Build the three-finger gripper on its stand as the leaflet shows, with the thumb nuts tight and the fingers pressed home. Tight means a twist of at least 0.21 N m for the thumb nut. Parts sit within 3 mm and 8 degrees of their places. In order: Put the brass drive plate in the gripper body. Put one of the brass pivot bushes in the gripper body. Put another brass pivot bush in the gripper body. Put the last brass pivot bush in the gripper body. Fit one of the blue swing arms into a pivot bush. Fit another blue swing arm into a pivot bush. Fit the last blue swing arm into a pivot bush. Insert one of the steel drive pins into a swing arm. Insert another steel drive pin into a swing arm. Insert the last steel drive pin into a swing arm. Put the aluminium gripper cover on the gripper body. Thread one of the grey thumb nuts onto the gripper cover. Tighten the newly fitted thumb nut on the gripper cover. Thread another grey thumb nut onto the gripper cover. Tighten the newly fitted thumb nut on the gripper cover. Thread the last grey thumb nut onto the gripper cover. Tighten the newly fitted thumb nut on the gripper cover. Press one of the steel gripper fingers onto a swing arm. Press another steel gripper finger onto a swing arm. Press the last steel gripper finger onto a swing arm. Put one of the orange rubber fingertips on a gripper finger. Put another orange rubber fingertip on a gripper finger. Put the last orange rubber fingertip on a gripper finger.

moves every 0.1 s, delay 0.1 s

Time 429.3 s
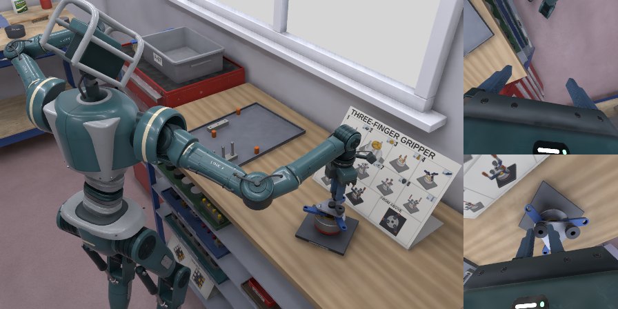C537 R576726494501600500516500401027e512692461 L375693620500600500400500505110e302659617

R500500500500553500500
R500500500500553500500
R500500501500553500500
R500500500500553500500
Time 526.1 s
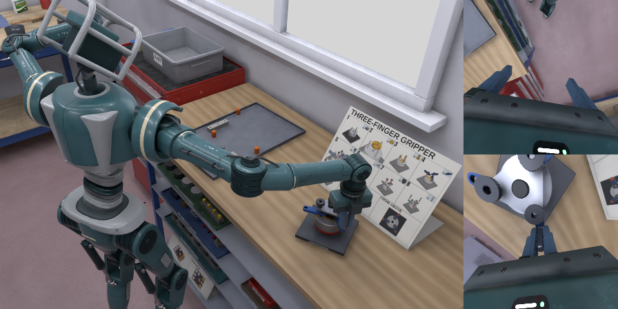C537 R578733469500600502598499520011e506671451 L374688620500600500400500505110e303654617

hold
hold
hold
hold
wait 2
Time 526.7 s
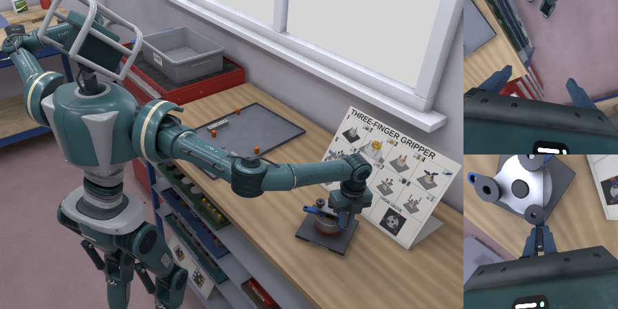C537 R578733469500600502598500520011e505671451 L375688620500600500400500505110e303654617

R501501500499500500500
R501500500
hold
R501499500
R501498500
R500500500500500500500
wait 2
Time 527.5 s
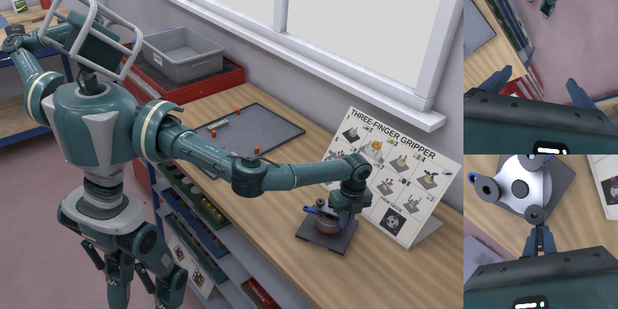C537 R578733469500600501598500521011e505671451 L375687620500600500400500505110e303654617

hold
hold
hold
R501500500500500500519
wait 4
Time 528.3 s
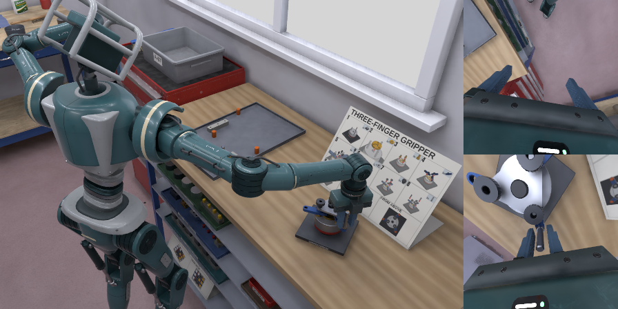C537 R578733469500600501598500521029e506671451 L375688620500600500400500505110e303654617

hold
R500496500
R500491500
R499485500
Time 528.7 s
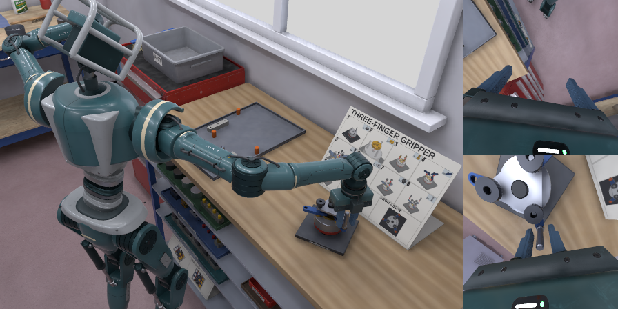C537 R578731469500600501598500521030e506671451 L375688620500600500400500505110e303654617

R499478500
R500469500
R499463502
R493462508500501500500
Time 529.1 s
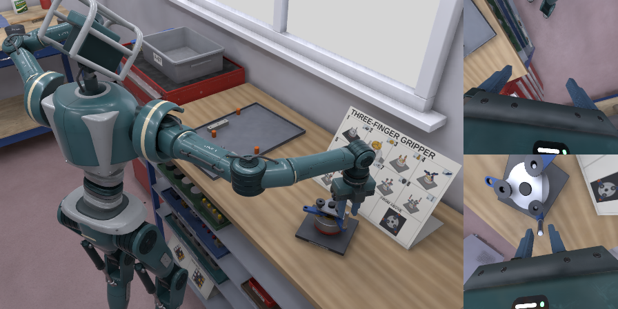C537 R578720469500600501598500521030e505669450 L375688620500600500400500505110e303654617

R486466516e496500496
R477479525500502500500
R470493532500503500500
R467501535500503500500
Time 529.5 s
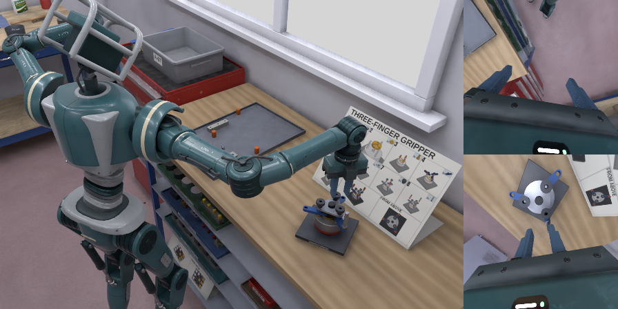C537 R570708478501600501598499518030e503669448 L375688620500600500400500505110e303654618

R467505537500503501500
R467506538500503501500e497504497
R467506538501503501500
R468505538501503501500
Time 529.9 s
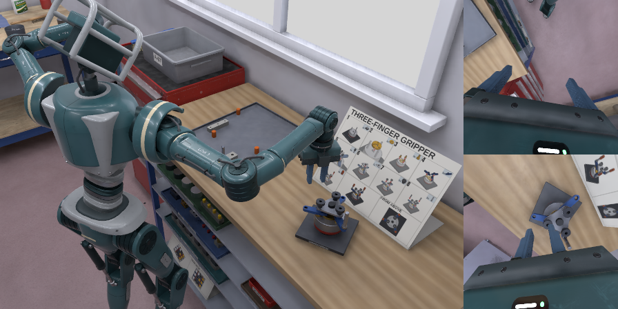C537 R558709492501600500599499514030e500669445 L375688620500600500400500505110e303654617

R469506538500503501500
R469506539501503501500
R469505538501503500500
R469505538500503500500e513504513
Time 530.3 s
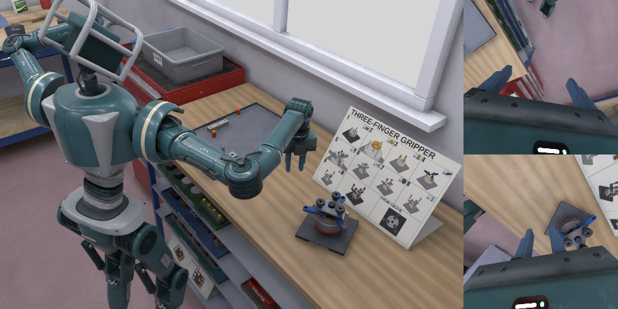C537 R542711511501600501600499509030e502669447 L375687620500600500400500505110e303654618

R469506538500503501500
R468505537501503501500
R467504537501503500500
R467504537500503500500
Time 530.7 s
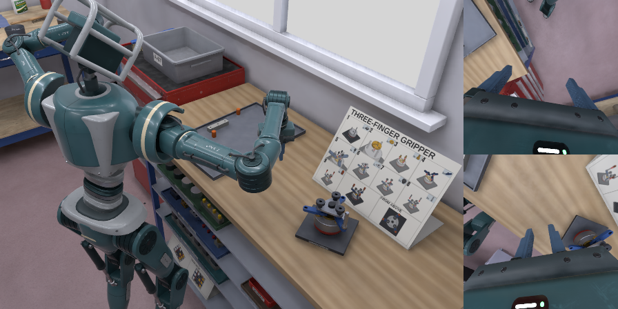C537 R528714528501600501600499504030e508670454 L375688620500600500400500505110e303654618

R468505538500503501500
R469506538500503501500
R470505537500503500500
R469505536501503500500e516503540
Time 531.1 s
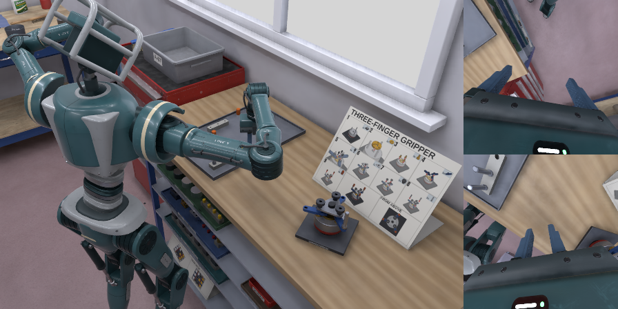C537 R516716543500600501600500500030e517672468 L375688620500600500400500505110e303654618

R469504536501503500500
R469505536500503500500e512503546
R469505537500503500500
R470505537501504500500
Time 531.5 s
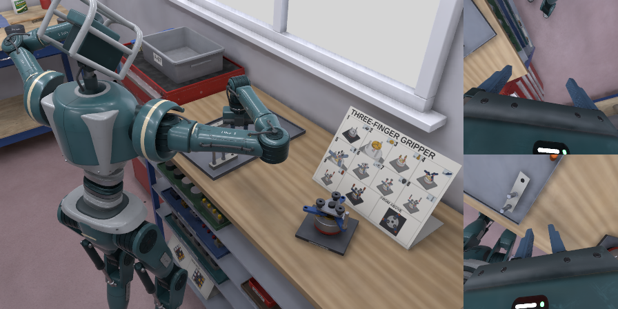C537 R501718561501600501600499495030e524673488 L375687620500600500400500505110e302653617

R470509535501503501500e501505547
R474521530500502501500
R480533522500502500500
R489539512
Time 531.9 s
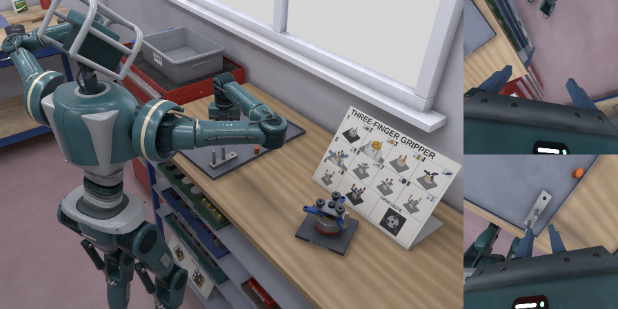C537 R488725576501600501600500491030e525676509 L375688620500600500400500505110e303654617

R496539504501501500500
R500533500
R502526500
R502518500
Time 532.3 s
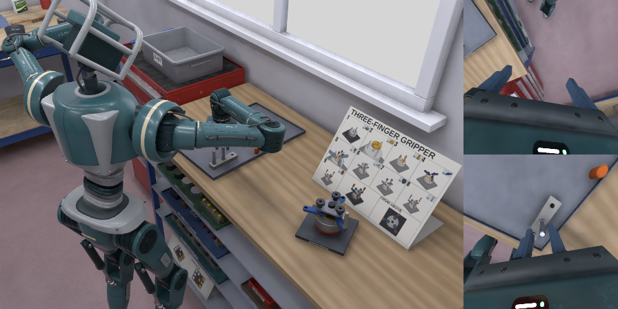C537 R487741578501600501599499489030e524683513 L375687620500600500400500505110e303654617

R500510500
R500504500
hold
hold
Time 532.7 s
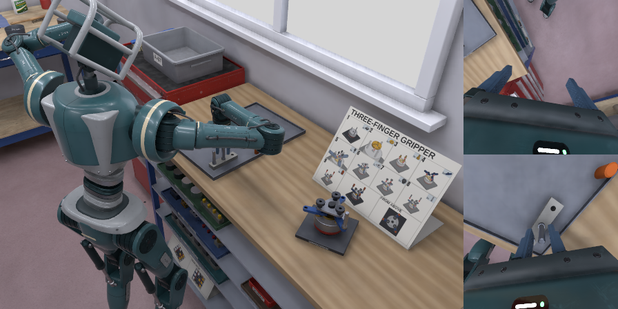C537 R487745578501600501599499489030e524685512 L375688620500600500400500505110e303654617

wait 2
R500501500
R500502500
R501505499
R501507499
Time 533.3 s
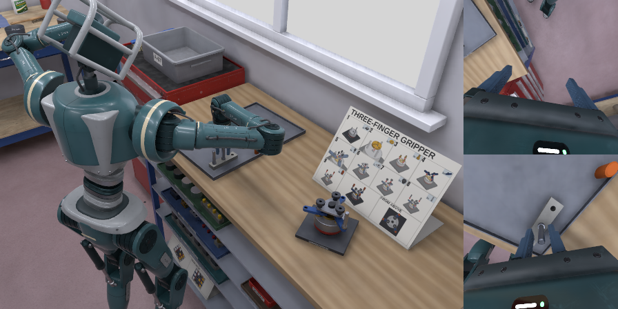C537 R487746578501600501599499489030e524685512 L375688620500600500400500505110e303654617

R501508500
R500507501
R500505501
R500503500
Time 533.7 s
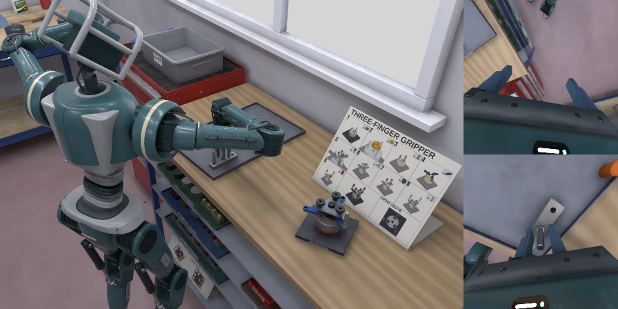C537 R487749578501600501599499489030e523686512 L375688620500600500400500505110e303654617

hold
hold
R500500500500500500470
hold
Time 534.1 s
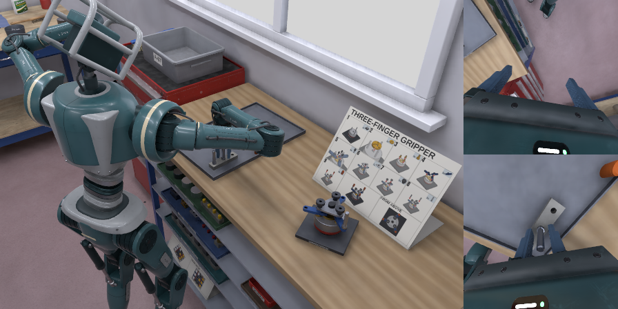C537 R487749578501600501599499489030e523687512 L375688620500600500400500505110e303654617

hold
hold
hold
hold
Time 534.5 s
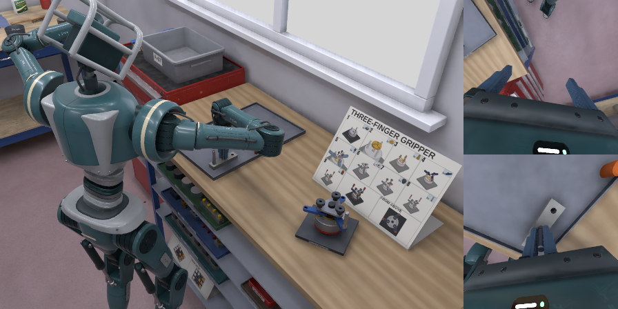C537 R487749578501600501599500489011e523687512 L375688620500600500400500505110e303654617

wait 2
R500499500
R500498500
R500495500
R500492499
R499490499
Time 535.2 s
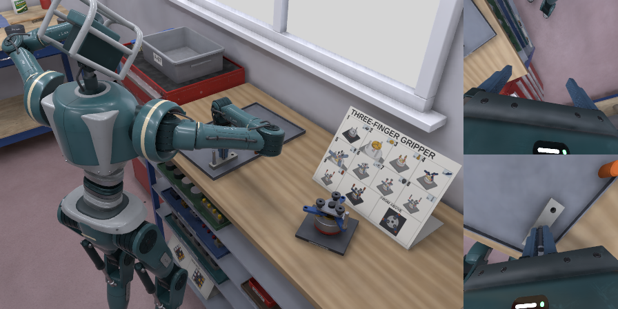C537 R487748578501600501599499489011e523686512 L375688620500600500400500505110e303654617

R499490500
R500490500e501493501
R500489500
R500484500
